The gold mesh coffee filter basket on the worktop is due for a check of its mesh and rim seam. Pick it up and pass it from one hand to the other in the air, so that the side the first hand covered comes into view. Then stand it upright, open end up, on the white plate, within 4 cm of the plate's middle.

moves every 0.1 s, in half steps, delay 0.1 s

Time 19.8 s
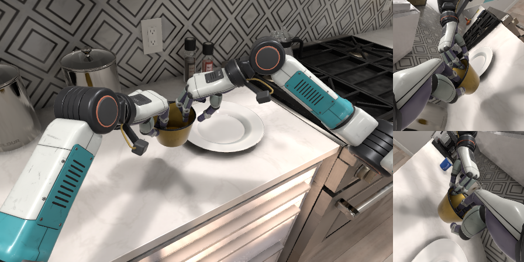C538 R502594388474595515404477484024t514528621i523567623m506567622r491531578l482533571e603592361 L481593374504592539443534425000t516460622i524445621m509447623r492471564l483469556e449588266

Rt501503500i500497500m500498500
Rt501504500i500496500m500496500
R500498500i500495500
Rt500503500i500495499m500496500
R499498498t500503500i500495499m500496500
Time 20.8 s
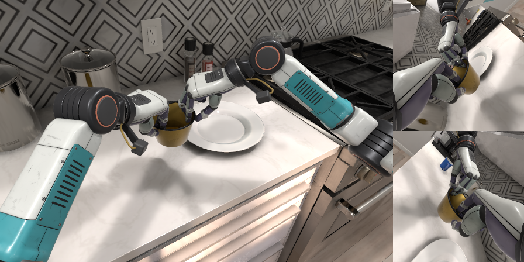C538 R502594387474595515404477484008t515536621i523559622m506558623r491531578l482533571e603592361 L481593374504592539443534425000t516460622i524445621m509447623r492471564l483469556e449588266

Rt500503500i500496499
Rt500503501i500498500
Rt500503501i500502501
Rt499504500i500502500
Rt499505499i500498499
Rt500504500i500498500
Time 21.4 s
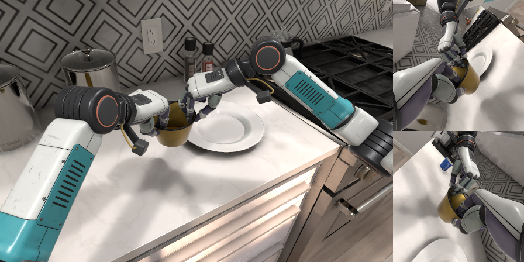C538 R502594387474595515404477484003t515541622i523558622m506559623r491531578l482533571e603592361 L481593374504592539443534425000t516460622i524445621m509447623r492471564l483469556e449588266

Rt500499500i500502501
Rt501504498i500505501m500498499r500500499l501500500
Rt502512495i499500500m500494498r500499496l501499497
Rt503519491i499495498m500490496l502499496
Rt503519491i499493498m500490496r500499496
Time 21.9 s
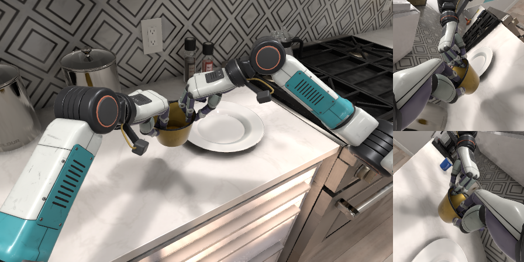C538 R502594387474595515404477484000t515544621i523560622m506559623r492531577l482532569e603592361 L481593374504592539443534425000t516460622i524445621m509447623r492471564l483469556e449588266

Rt502518491i499494498m499488495r500499496l502500496
Rr500499496l501499496
Rr500499496
Rr500499496l501499496
Rt503518491r500499496l501500496 Lt502490496i499503499m497507497
Lt500499500i500499500m500499500r500499500
Rr500499496l500500497 Lt500501500r500500501
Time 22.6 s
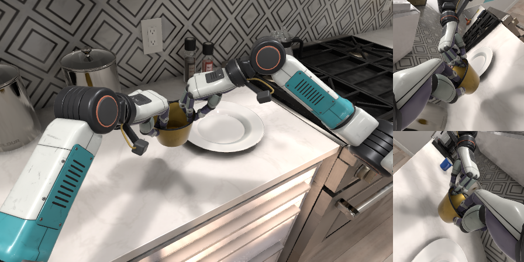C538 R502594387474595515404477484000t515545621i523558622m506558623r492529569l484531560e603592361 L481593374504592539443534425000t516460622i524445621m508447623r492471564l483469556e449588266

Lr500501500
Rr500500496l500500498 Lt500500499i500499500m501499499r500500499
Lt501500499i500499500r500500499
Lt500504499i500495501m501495500r500499500
Rr500501497 L500500500t500508500i500492501m499491500r499500503l499499504
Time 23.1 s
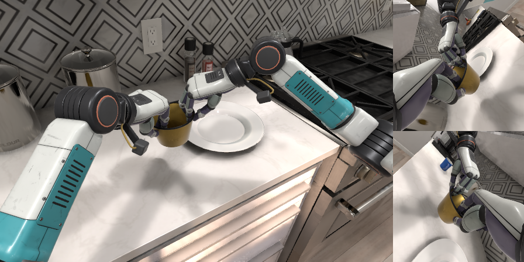C538 R502594387474595515404477484000t515545621i523558622m506558623r492528566l483531557e603592361 L481593374504592539443534425003t516462622i524443622m509445622r492471565l483469557e449588266

Lt499511500i501490501m498488500r499499509l500500505
Lt499508501i499493501m498491501l500500510
Lt499504500m498495500l500500506
Li499499500r500498506l500499508
Rt501517492 Lm499500500r500499503
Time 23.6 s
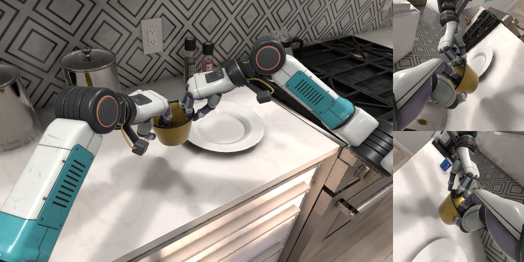C538 R502594387474595515404477484000t516545621i523559622m506557623r492529564l483531556e603592361 L481593374504592539443534425025t515472622i524432623m507432623r492470574l482469565e449588266

Lr500499503
hold
Ll500500502
hold
L501496497
L501492497
L498484496
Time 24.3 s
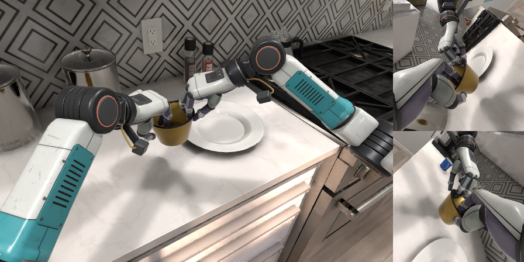C538 R502594387474595515404477484000t515545621i523559622m506557623r492529564l483531556e603592361 L481593374504592539443534425025t515472621i524433623m506433623r492469578l482468570e449588266

R501498497 L499476492
L496468491
L493464490
L488462483
L483462477
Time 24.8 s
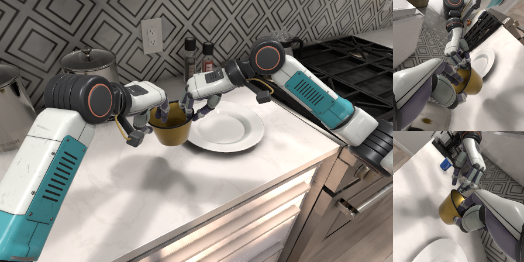C538 R502594387474595515404477484000t515545621i523559622m506557623r492529564l483531556e603592361 L480586372504592539443534425025t515472621i524433623m506433623r492469578l482468570e448585266

Rt501516492m499489494 L478466470
L473470464
L465476456
L462482449
L459488446
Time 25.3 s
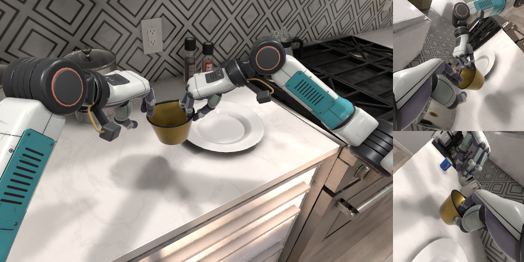C538 R502594387474595515404477484000t515545621i523559622m505557622r492529564l483531556e603592361 L472577362504592539443534425025t515472621i524433623m506433623r492469578l482468570e443581257

L457492442
L458494444
L460498448e487492445
Rt500515493i499492498 L469500459
L479504472
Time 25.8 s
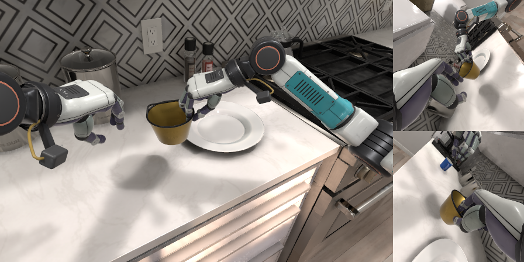C538 R502594387474595515404477484000t515545621i523559622m505557622r492529564l483531556e603592361 L462575349504592539443534425025t515472621i524433623m506433623r492469578l482468570e439580244

L489502485
L496500495
L499500498
hold
hold
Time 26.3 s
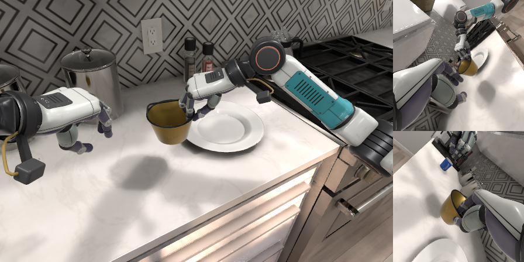C538 R502594387474595515404477484000t515545621i522559622m505556622r492529564l483531556e603592361 L458576345504592539443534425025t515472621i524433623m506433623r492469578l482468570e438580240

R506500504
R514500511
R524498520500502500500
R533498529
R541498539501502502500
R551498545501502502500
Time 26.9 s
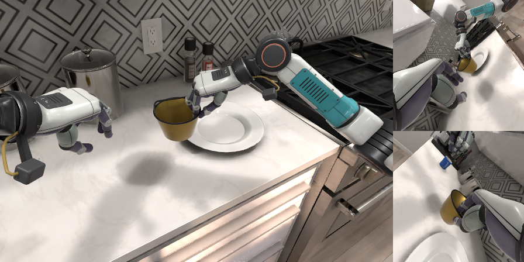C538 R508594393474595516404477485000t515545621i522559622m505556622r492529564l483531556e608591361 L458576345504592539443534425025t515472621i524433623m506433623r492469578l482468570e438580240

R557500549501504502500
R561502550499504503500
R559504550499504503500
R556508552500504500500 L500500500
R547510547500504500500 L500498500
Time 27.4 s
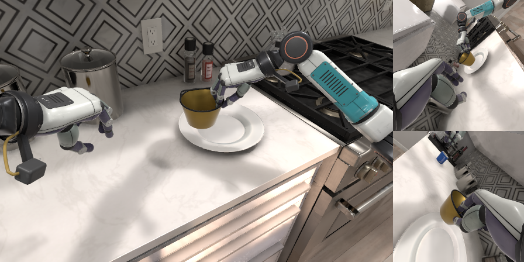C538 R524595407473595516404475488000t515545621i522559622m505556622r492529564l483531556e617590360 L459576345504592539443534425025t515472621i524433623m506433623r492469578l482468570e439580240

R544512544499504503500 L499498498
R538516538499504503500t499515493
R534518533501506502500
R529522526501506502500
R524524520501504502500
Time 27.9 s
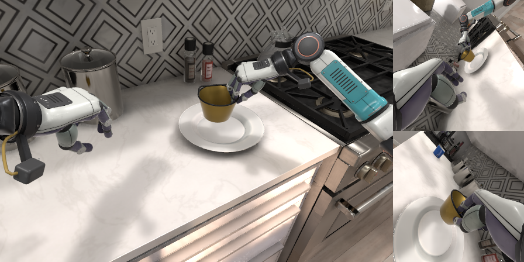C538 R535599418472594517404473493000t514545621i522559622m505556622r492529564l483531556e621591359 L458576345504592539443534425025t515472621i524433623m506433623r492469578l482468570e438580240

R518526516500504500500
R512526512500504500500
R508526509501504502500e511506495
R507524506
R503520503499502503500
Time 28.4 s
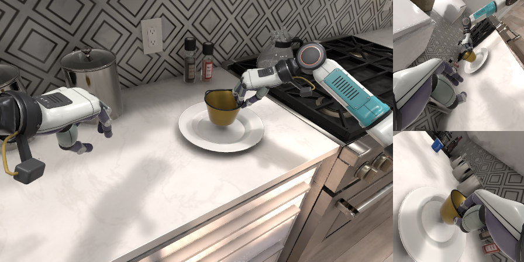C538 R538606422472594518404472496000t514545621i522559622m505556622r492529564l483531556e623593358 L458576345504592539443534425025t515472621i524433623m506433623r492469578l482468570e438580240

R500516500
R500512500500502500500
R502508499m501491496
hold
hold
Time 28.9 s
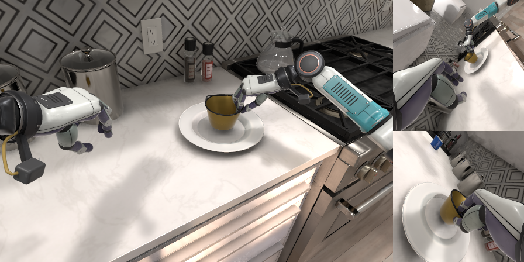C538 R539611422471594518404471497000t515545621i522559622m506557622r492529564l483531556e624595357 L458576345504592539443534425025t515472621i524433623m506433623r492469578l482468570e438580240

hold
R500500500
R500502500
R500504500
R502506499
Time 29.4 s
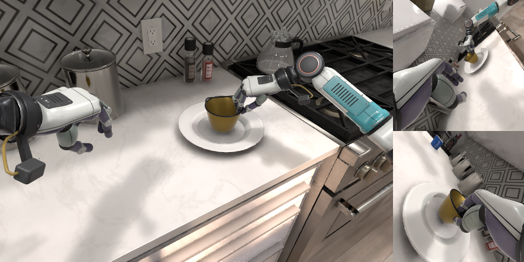C538 R539611422471594518404471497000t515545621i522558622m507557622r492529564l483531556e624595357 L458576345504592539443534425025t515472621i524433623m506433623r492469578l482468570e438580240

R501504497
R499504498
hold
R499504498
R499504498
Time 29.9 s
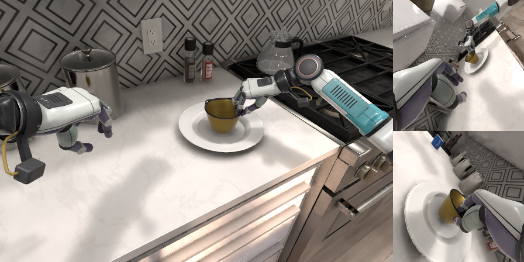C538 R539613422471594518404471497000t515545621i522558622m507557622r492529564l483531556e624596357 L458576345504592539443534425025t515472621i524433623m506433623r492469578l482468570e438580240

R500504500
R502502499
R501502497
R499502498
R500502500m499489495
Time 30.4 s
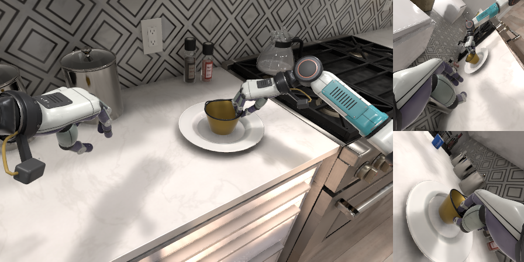C538 R539614422471594518404471497000t515545621i522558622m507557622r492529564l483531556e624596356 L458576345504592539443534425025t515472621i524433623m506433623r492469578l482468570e438580240

R500502500
R502502499
R501502497
hold
R502502499
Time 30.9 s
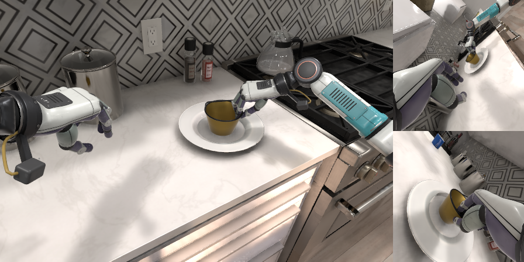C538 R538615422471594518404471497000t515545621i522558622m507557623r492529564l483531556e624597356 L458576345504592539443534425025t515472621i524433623m506433623r492469578l482468570e438580240

R502504499
R500498500
R500498500
hold
hold
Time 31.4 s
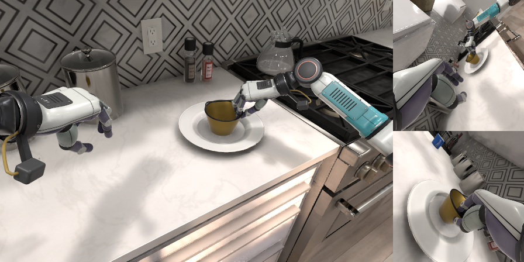C538 R539615422471594518404471497000t515545621i522558622m507557623r492529564l483531556e624597356 L458576345504592539443534425025t515472621i524433623m506433623r492469578l482468570e438580240

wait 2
Rt500514493i500494498
R500500500t500507497i500497499m499495497r500500499
Rt499500500i499500500m500501500r500500501
Rt500499500i499501500r499500500
Rm500501500r500500499
Rt500499500i500501500r500500499
Rt500499500i500502500m500501500
Rt500494500i500506501m500505500r500500501l500500501
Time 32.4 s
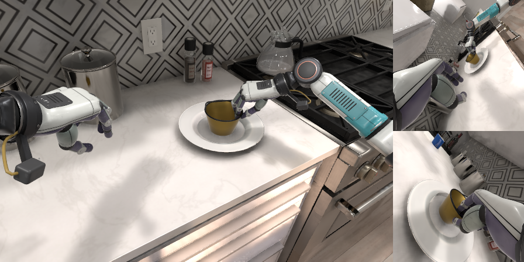C538 R539615422471594518404471497002t515542622i522560622m507559623r492529565l483531557e624597356 L458576345504592539443534425025t515472621i524433623m506433623r492469578l482468570e438580240

Rt500487500i501510501m500509500r499501507l500500506
Rt500485500i501512501m499510500r499501506l500499507
Ri501508500m499506500l500501509
Rr500501503l500501505
Ri501500500r500501503
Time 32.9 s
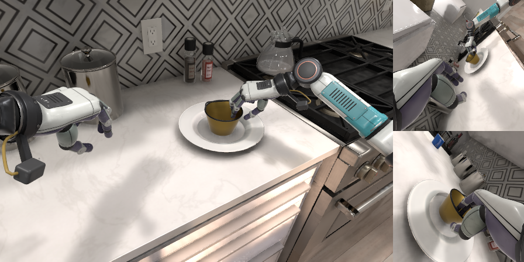C538 R539615422471594518404471497029t515527622i523573623m507569623r492530572l482531565e624597356 L458576345504592539443534425025t515472621i524433623m506433623r492469578l482468570e438580240

Ri500498500r500501503l500501502
Ri500497500r500501503l500501502
Ri500497500r500501503l500501502
Rl500501502
Rr499500502l500501504 Lt500501500i500499500m500499500
R502496499 Lt500505500i500495500m500495500
R502492499l500500502 Lt500508500i500492500m500492500
R504486498l500500501 Lt500510500i500490500m500490500
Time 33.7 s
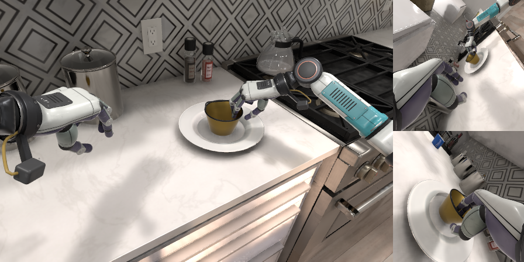C538 R539614422471594518404471497028t515526622i524569623m506569623r491531578l482532570e624597356 L458576345504592539443534425030t515475621i524430623m506430623r492469578l482468570e438580240

R505480498 Lt500511500i500489500m500489500
R507472497 Lt500512500i500489500m500489500
R510466498 Lt500512501i500488500m500488500
R510460498 Lt500512500i500489499m500488500
R510458498t500499500 Lt500512500i500489498m500488500
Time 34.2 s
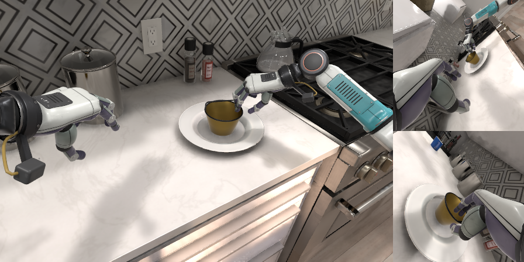C538 R541607421471594518404471497028t515526622i524569623m506569623r491531578l482532570e626594357 L458576345504592539443534425064t515492622i524413623m507413623r492469578l482468570e438580240

R514456496t500496500i500504500m500504500 Lt500512500i500490498m500489500
R519452494t500492500i500507500m500508500 Lt500511500i500490497m500489500
R523452492t500490500i500510500m500510500 Lt500509500i500492497m500491500
R525456491t500488500i500511500m500511500
R528454490t500488500i500511500m500511500
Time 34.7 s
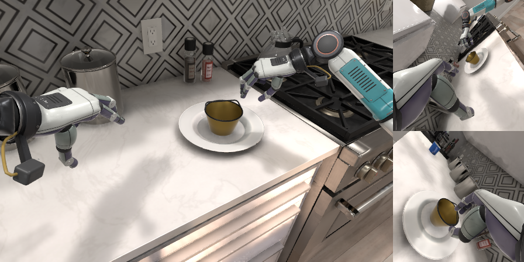C538 R545595420471594518404471497044t515518622i524577623m507578623r491531578l482532570e628590358 L458576345504592539443534425093t515508622i524398620m507396623r492469578l482468570e439580240

R532456488t500488500i500511500m500511500
R537460484t500488500i500511499m500512500
R539462480t500488500i500511498m500512500
R539466479t500488500i500511497m500512500
R536470478t500489500i500510497m500511500
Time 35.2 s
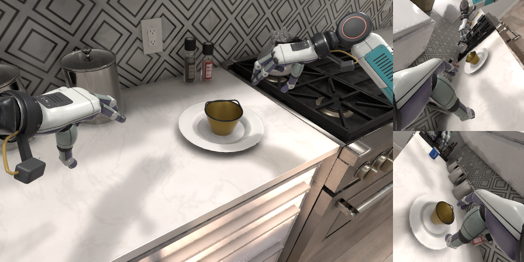C538 R555584416471594518404471497080t515500622i524595622m507595623r491531578l482532570e636585357 L458576345504592539443534425093t515510622i524397619m507395623r492469578l482468570e439580240

R533474481t500492500i500507498m500508500
R529480483
R522486486
R515490489
R508492494
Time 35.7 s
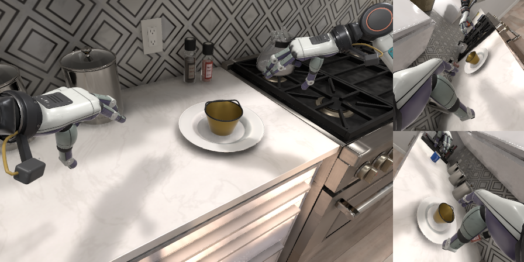C538 R563578411471594518404471497093t515490622i524603619m507605623r491531578l482532570e644583354 L458576345504592539443534425093t515510622i524397619m507395623r492469578l482468570e438580240

hold
hold
hold
hold
hold
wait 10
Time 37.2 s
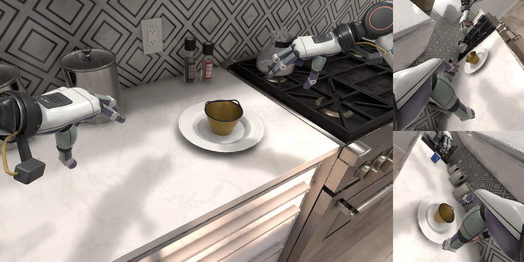C538 R563578411471594518404471497093t515490622i524603619m507605623r491531578l482532570e644583354 L458576345504592539443534425093t515510622i524397619m507395623r492469578l482468570e438580240

hold
hold
L501498497
hold
R498500501
done
